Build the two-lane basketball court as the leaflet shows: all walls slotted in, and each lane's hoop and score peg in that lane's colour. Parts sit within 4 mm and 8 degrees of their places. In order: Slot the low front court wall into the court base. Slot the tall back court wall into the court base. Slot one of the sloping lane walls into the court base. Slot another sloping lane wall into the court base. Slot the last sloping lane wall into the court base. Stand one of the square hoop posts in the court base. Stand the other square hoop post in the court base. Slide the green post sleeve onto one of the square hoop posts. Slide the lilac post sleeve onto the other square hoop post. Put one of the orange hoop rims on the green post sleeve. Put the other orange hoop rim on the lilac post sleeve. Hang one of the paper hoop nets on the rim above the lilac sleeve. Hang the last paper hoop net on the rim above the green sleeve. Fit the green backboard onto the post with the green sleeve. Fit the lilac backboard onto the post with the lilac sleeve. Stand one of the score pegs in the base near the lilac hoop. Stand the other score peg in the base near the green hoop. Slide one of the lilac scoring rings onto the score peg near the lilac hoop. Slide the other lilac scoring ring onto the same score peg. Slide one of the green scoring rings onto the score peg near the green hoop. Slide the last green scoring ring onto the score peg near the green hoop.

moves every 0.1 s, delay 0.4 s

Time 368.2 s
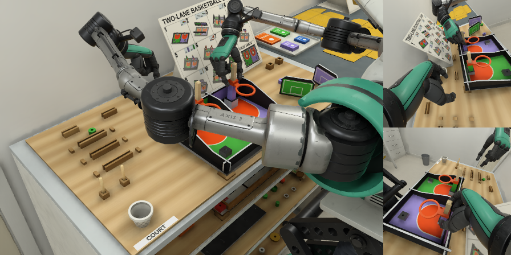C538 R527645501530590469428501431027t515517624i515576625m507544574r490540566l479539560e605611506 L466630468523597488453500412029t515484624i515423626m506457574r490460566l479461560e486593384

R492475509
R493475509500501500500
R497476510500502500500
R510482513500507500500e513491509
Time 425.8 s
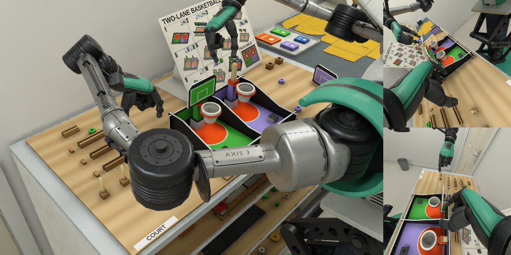C538 R523618491517591462408500460026t515518625i515576626m506544574r490540566l479539560e614603510 L466630427504600495420500440050t515498625i515409625m506456574r490459565l478461560e485594347

R540503522500516499500e554497499
R541504520499516499500e553496495
R541507519499515500500e552497490
R541506519499515500500e552493485
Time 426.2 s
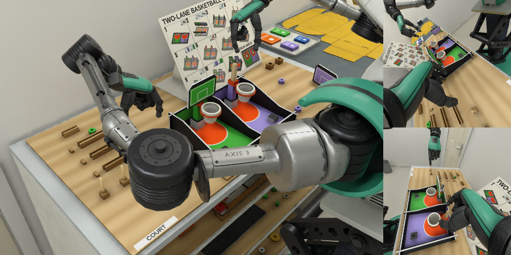C538 R542618503506591459401499486026t515518625i515576626m506544574r490540566l479539560e637605513 L466630427504600495420500440050t515498625i515409625m506456574r490459565l478461560e485593347

R541509517499516500500
R540510516499516500500
R540510516500515500500
R540511516500515499500
